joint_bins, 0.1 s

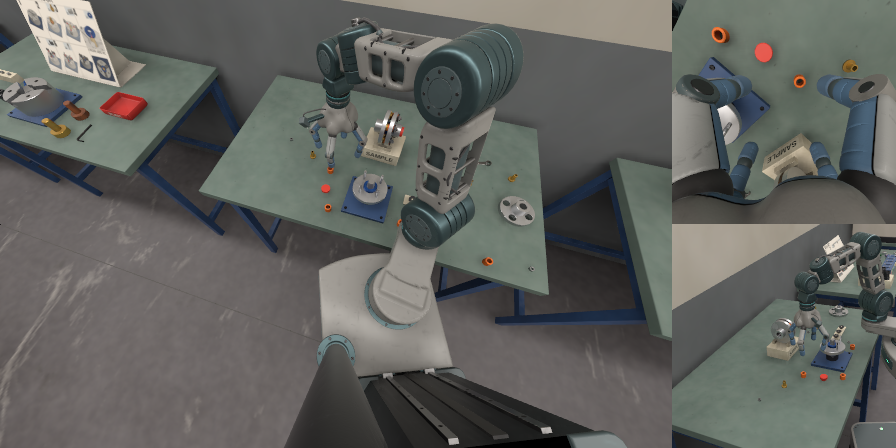R joints 29 -60 11 104 -1 65 55, 509 108 144, -2 0 -100, 92 -39 -1, 107, tips 0 -61 158, 62 0 157, 0 64 158, -64 0 158. Torso joints 584. Base. Camera 0 158 684, 42 -4 -91, -9 -100 0

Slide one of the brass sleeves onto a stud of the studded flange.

120 136 142 114 128 128 128 138 128 131 128 125 128 128 128 125 128 131 128 128 128 128 128 128
